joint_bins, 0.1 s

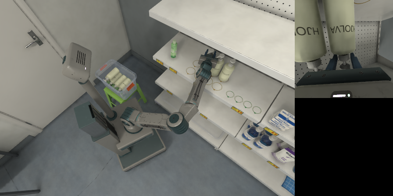R joints 54 59 90 93 -39 4 -20, 746 92 1059, 76 64 -10, -64 77 1, 41. Torso joints 329. Base. Camera 83 -446 1890, 13 45 -88, 90 -43 -9

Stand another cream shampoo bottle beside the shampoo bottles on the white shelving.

133 128 131 132 128 128 128 95 128 128 128 128
